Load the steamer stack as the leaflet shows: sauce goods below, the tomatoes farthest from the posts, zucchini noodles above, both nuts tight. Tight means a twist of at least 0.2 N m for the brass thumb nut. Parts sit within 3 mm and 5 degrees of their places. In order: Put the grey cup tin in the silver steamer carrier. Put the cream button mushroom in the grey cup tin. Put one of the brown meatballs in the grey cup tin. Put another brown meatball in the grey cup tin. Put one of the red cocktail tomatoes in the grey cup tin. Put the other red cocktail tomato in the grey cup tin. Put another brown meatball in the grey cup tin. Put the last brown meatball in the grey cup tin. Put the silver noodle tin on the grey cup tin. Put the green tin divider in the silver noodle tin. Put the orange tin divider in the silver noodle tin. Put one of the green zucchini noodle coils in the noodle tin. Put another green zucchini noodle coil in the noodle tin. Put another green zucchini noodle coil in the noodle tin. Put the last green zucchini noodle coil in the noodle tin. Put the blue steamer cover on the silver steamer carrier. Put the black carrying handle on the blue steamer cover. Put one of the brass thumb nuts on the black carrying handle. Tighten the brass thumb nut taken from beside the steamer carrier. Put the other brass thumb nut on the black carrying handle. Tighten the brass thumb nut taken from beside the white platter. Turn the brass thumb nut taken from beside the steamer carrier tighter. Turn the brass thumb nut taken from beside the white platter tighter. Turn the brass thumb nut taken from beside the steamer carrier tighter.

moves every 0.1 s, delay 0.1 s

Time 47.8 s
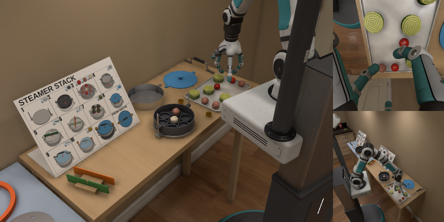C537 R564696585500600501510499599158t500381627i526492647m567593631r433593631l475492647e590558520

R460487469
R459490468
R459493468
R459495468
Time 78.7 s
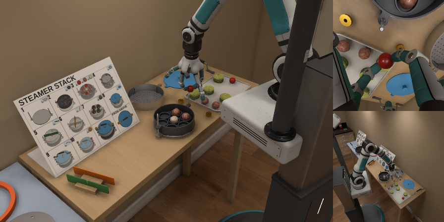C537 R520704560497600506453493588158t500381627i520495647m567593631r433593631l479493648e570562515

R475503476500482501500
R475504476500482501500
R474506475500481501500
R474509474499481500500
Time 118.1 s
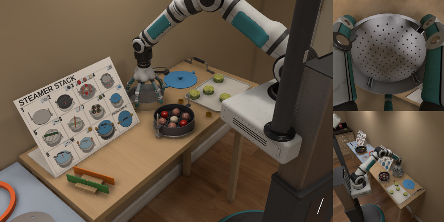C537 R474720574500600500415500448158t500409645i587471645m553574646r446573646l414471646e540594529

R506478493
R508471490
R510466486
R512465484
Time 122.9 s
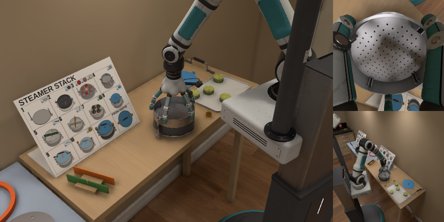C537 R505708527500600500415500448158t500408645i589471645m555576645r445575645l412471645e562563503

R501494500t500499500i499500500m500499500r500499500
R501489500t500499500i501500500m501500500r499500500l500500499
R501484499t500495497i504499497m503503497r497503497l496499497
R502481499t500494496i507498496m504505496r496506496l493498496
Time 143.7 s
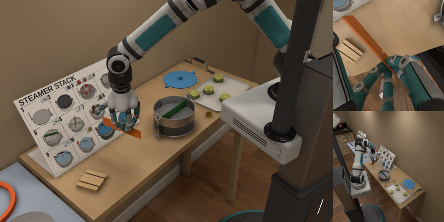C537 R467688478499600500587501451080t500381627i507496645m508509649r492509649l493496645e553566484

R537497538500506499500
R537499538501505500500
R537500538501505500500
R537501538500505499500
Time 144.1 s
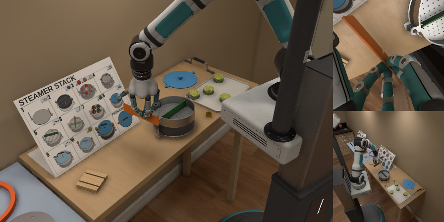C537 R483688495499600500583501444080t500381627i507496645m508509649r492509649l493496645e564560490

R537502538500505499500
R536503536501505500500
R534504534501504500500
R529506530501503500500
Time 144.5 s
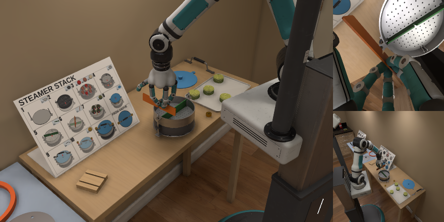C537 R498689512499600500578500438080t500381627i507496645m508509649r492509649l493496645e572557495

R525508525500503499500
R519510518
R514512513
R508511508501500500500
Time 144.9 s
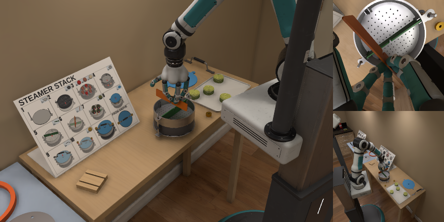C537 R508693522500600499576499435080t500381627i507496645m508509649r492509649l493496645e573557498

R505509504
R503505501
hold
hold
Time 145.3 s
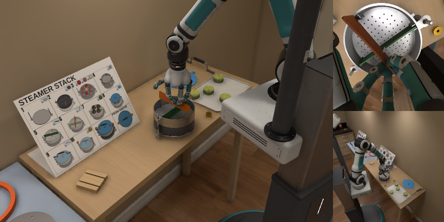C537 R509697524500600500576500435080t500381627i507496645m508509649r492509649l493496645e572557499

R501500499501499497500
R500502498502498494500
R499503499
R501503500
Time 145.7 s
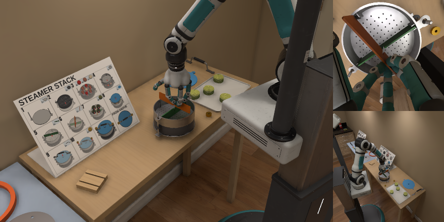C537 R509698523506600502577497436080t500381627i507496645m508509649r492509649l493496645e569559499

R502504500500500500500
R502505500
R501505500
R501506499
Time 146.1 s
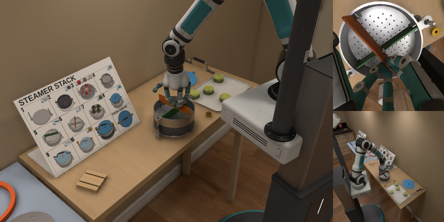C537 R509700523506600502577497436080t500381627i507496645m508509649r492509649l493496645e567560500

R501506499
R501507500
R502510500
R502512500
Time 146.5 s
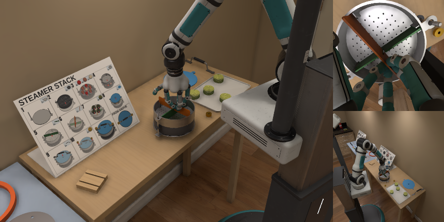C537 R509703523506600502577497436080t500381627i507496645m508509649r492509649l493496645e564561501

R501510500
R501506500
R502502500
R502500499
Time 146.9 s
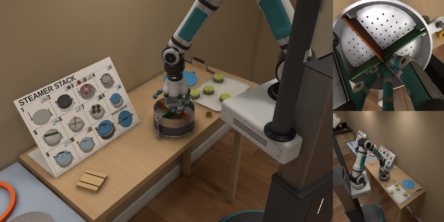C537 R509707523506600502577496436080t500381627i507496645m508509649r492509649l493496645e562563502

hold
R501499500
Ri506498501m503505501r497505501l494498501
hold
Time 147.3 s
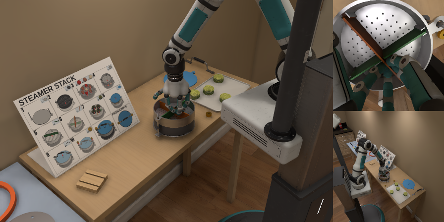C537 R509708523506600502577497436080t500381627i507496645m508509649r492509649l493496645e562563502

Rr497505500
Ri506498500m503505500r497505500l494498500
Rm503505500r497505500l495499500
Ri503500500m503505500r497505500l497500500
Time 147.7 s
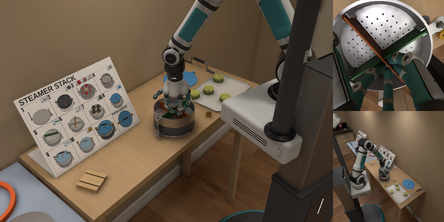C537 R509708523506600502577497436088t500381627i514494646m511515650r488515649l487494646e562563502

Ri501501501m503505500r497505500
Rm503505500r498504499l500501501
Rm503505500r499502499
Rm502503499r500500498
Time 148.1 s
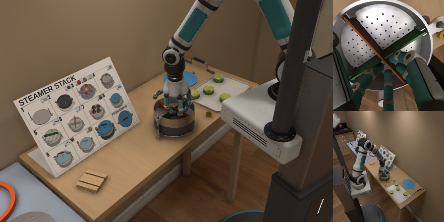C537 R509708523506600502577497436096t500381627i516495646m514520650r485520648l484495646e562563502

Rm501501499
Rm499499498
Rm499498498
Rm499498498
R501494499
R501488499
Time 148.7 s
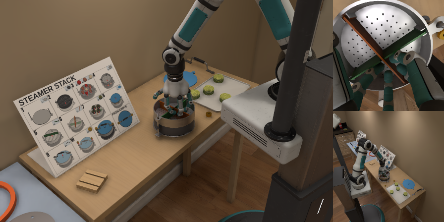C537 R509707523506600502577496436096t500381627i515495646m514520647r486519647l484495647e563562501

R502483500
R502481500
R501482500
R501486500
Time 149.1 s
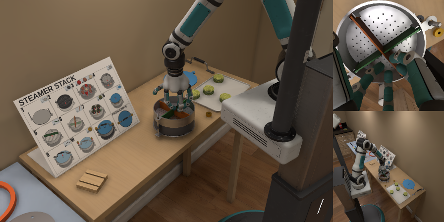C537 R509700523506600502577497436096t500381627i515495646m514520647r486519647l484495647e568559499

R502492500
hold
hold
Ri506498500m503505499r497505499l494498500
Rm504506500r496506500
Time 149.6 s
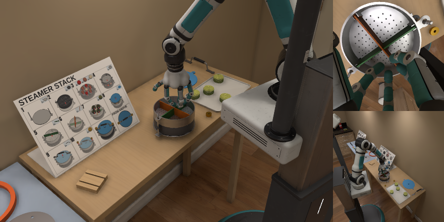C537 R509698523506600502577497436096t500381627i515495646m514520647r486519646l484495647e569559499

Rm508511504r492511504
Ri506498500m508511504r492511504l494498500
Ri506498499m508511503r492511503l494498499
Ri506498499m508511502r492511502l494498499
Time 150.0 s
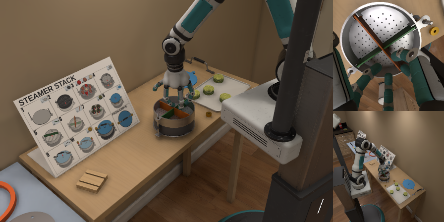C537 R509698523506600502577497436114t500381627i522493646m522531650r478531650l478493647e569559499

Ri507498500m508511501r492511501l494498499
Ri508497501m508511501r492511501l492498500
Ri508497501m509511500r492512500l492497501
Ri506498501m509511500r492512500
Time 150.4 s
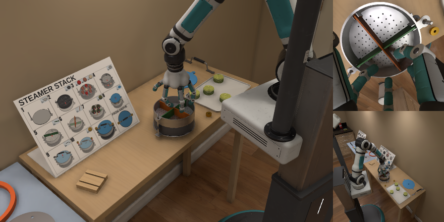C537 R509698523506600502577497436135t500381627i530490646m531543651r469543651l470490646e569559499

Rm509512499r491512499
Rm508512498r491511498
R502499501m508512498r491511498
R505497507500502500500m508512497r492511497
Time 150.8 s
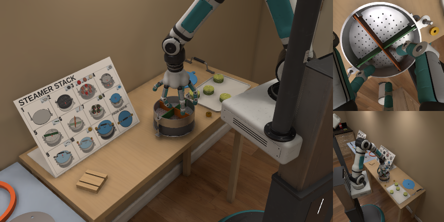C537 R509698523506600502577497436157t500381627i535489647m541557650r459557650l466489646e569559499

R510496515499503500500m508511496r492512496
R517495524499506500500m508511496r492511496
R522494532499509500500m508511495r492511495
R525493538499511500500m508511494r492511494
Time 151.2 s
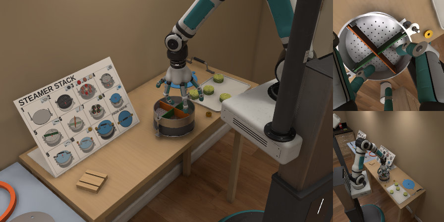C537 R514696532506600500572496431158t500381627i535489647m551570646r449570646l466489647e573558502

R527494542499513500500m508511494r492511494
R528495544499515500500m508511493r492511493
R529497544499516499500m508510493r492510493
R528500544499515499500m507510492r493510492
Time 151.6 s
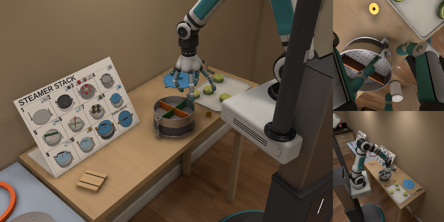C537 R525694550505600496556494418158t500381627i535489647m560583639r440583639l466489647e577558509

R527503543499515500500m507509492r494509493
R526508539499514500500m505507494r495507494
R524511535499513500500m503505496
R521516532499512500500r498503497
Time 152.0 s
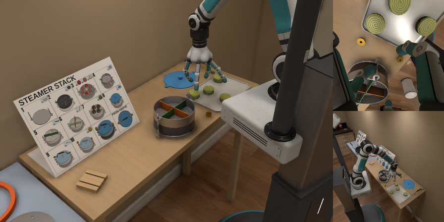C537 R536697568504600492537491407158t500381627i535489647m568593631r433593631l466489647e578561519

R519520528499511500500m501501499
R517524525500510500500r499501499
R516526522500509500500
R513524518500507500500
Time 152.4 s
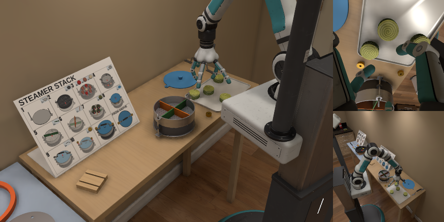C537 R544706581503599490521489403158t500381627i535489647m569595629r432594630l466489647e577568532

R510520514500504500500
R506515508501502501500
R504511503
R502505501
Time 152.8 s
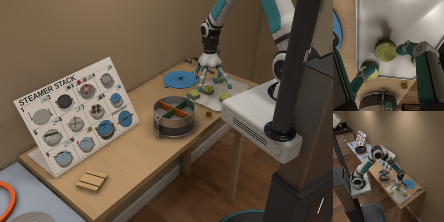C537 R547715586501599489515489402158t500381627i535489647m569595629r431595629l466489647e576572538

hold
hold
hold
R501504499
R501508498
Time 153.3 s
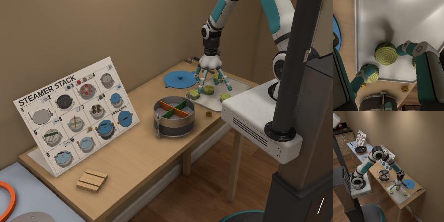C537 R548716586501599490515490402158t500381627i535489647m569595629r431595629l466489647e576573538

R501509498
R501508499
R501506499
R501504499
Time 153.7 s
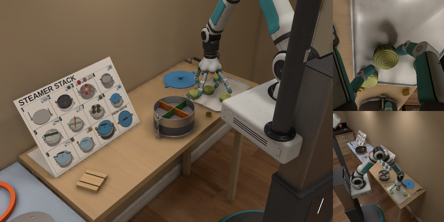C537 R548720586501599490515490402158t500381627i535489647m569595629r431595629l466489647e575575540

R501502500
R501500500
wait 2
Ri493502500l507503500
hold
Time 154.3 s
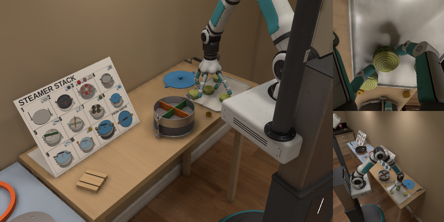C537 R548721586501599490515490402158t500381627i535489647m569595629r431595629l466489647e575575540

Ri493502500
Ri492503499l507502499
Ri491503498l509502498
Ri490503497l510501498
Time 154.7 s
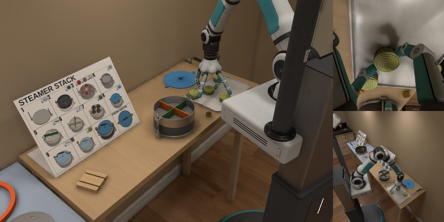C537 R548721586501599490515490402158t500381627i531491648m569595629r431595629l469491648e575575540

Ri488502496l512500497
Ri487501496l513499496
Ri486500495l514498495
hold
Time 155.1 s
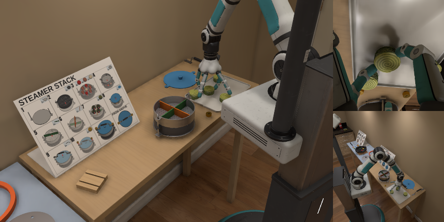C537 R548721586501599490515490402158t500381627i531491648m569595629r431595629l470491648e575575540

hold
R501495499
R500489498
R498482496
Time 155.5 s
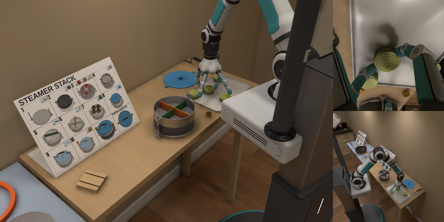C537 R547719586501599490515490402158t500381627i531491648m569595629r431595629l470489648e575574539

R496476493
R492468489
R488461486500501500500
R486458484
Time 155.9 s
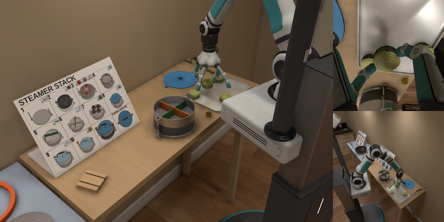C537 R544706581501600490515490402158t500381627i531491648m569595629r431595629l470489648e578566530

R486457483499502500500
R486462483
R486469482
R483479479499501500500
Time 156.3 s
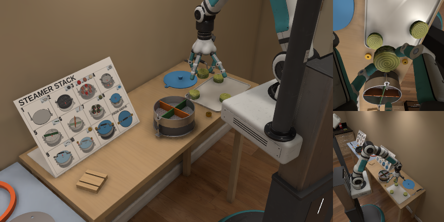C537 R537689574501599490513490401158t500381627i531491648m569595629r431595629l470488648e581560518

R479489475
R474496469500501500500
R469498464500501500500
R468499462500502500500
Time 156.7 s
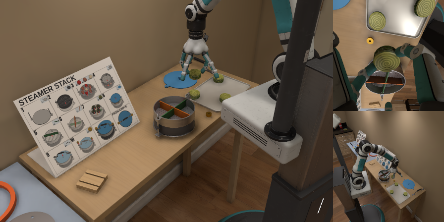C537 R525686560501599490511490401158t500381627i531491648m569595629r431595629l470488648e579558511

R470502463
R473510466499501501500
R476518470499501501500
R479522475
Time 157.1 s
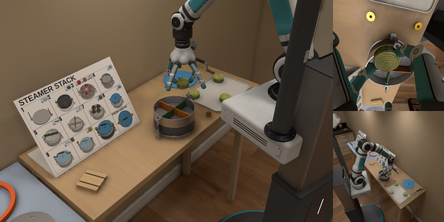C537 R512691545501599490509490401158t500381627i531491648m569595629r431595629l470488648e572559508

R482523479500501501500
R487521483
R492518488
R496514493
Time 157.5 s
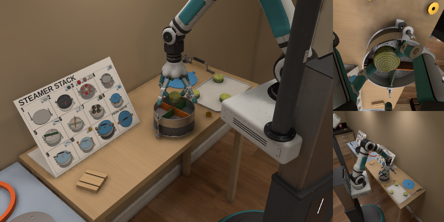C537 R505701538501599490508490401158t500381627i531491648m569595629r431595629l470488648e565563509

R499510497
R500504499
hold
hold
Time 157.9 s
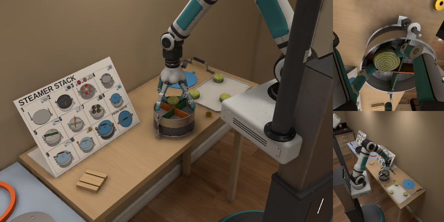C537 R505704537501599490508490401158t500381627i531491648m569595629r431595629l470488648e563564510

hold
R502502499
R502505499
R502506499
R501504500
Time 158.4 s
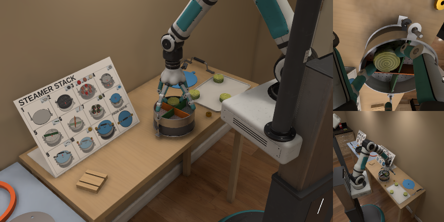C537 R505706537501599490508490401158t500381627i531491648m569595629r431595629l470488648e562565511

hold
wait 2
Ri504499500l496499500
Ri505498500l495498500
Ri506498500l494498500
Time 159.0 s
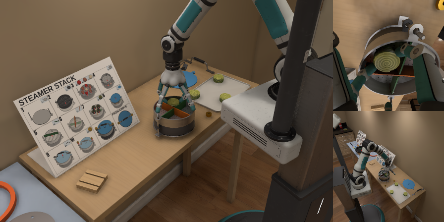C537 R505706537501599490508490401158t500381627i532490648m569595629r431595629l468488648e561565511

Rl496499500
Ri500500499l500501500
Rl501502499
hold
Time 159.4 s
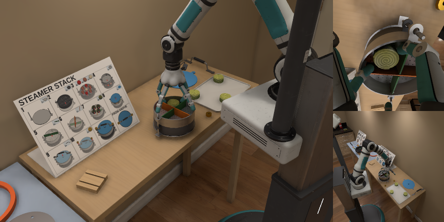C537 R505706537501599490508490401158t500381627i536489648m569595629r431595629l464487648e561565511

hold
hold
R502492499i500499500
R502485499500501500500
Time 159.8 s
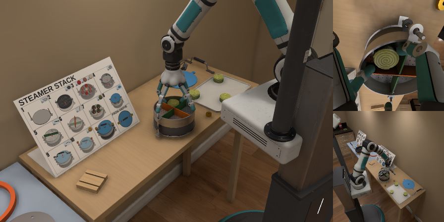C537 R505706537501599490508490401158t500381627i535489647m569595629r431595629l466489647e562565510

R502480500500503500500
R502479501500506500500
R507481503500508500500
R515485507500511500500
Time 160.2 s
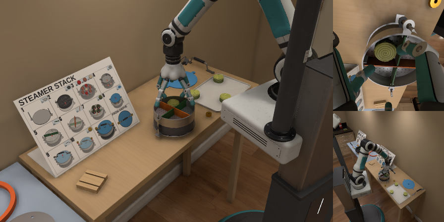C537 R505698537500599490502490401158t500381627i535488647m569595629r431595629l466489647e568561508

R526490513500516500500
R536493519500522500500
R544495524500528500500
R549498526500533500500
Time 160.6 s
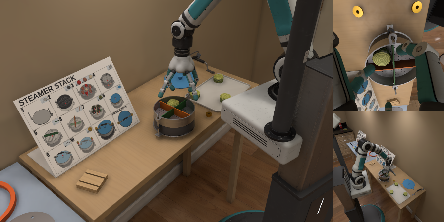C537 R517694544497599490474490404158t500381627i535488647m569595629r431595629l466489647e577557507

R550502526500535500500
R548505525500534499500
R544509523500532499500
R541513522500530499500
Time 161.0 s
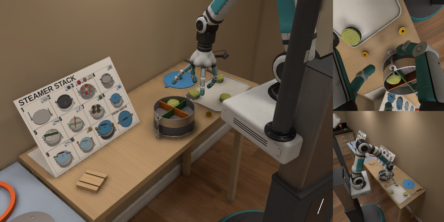C537 R538695555492599492429489430158t500381627i535488647m569595629r431595629l466489647e586556509

R538518520500527499500
R535522518501525499500
R531524516501524499500
R528525514501521500500
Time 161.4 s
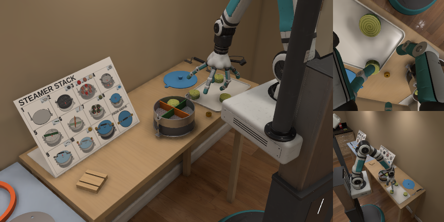C537 R554704564490599496407489464158t500381627i535488647m569595629r431595629l466489647e587558518

R523523511501515500500
R518519509500510499500
R511514506
R506511502501501500500
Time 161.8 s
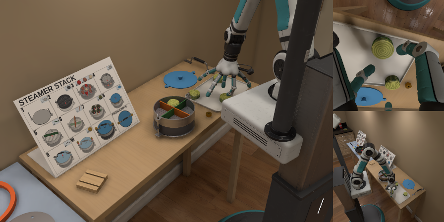C537 R563713569490599498402490485158t500381627i535488647m569595629r431595629l466489647e587562526

R503506500501500500500
hold
hold
hold
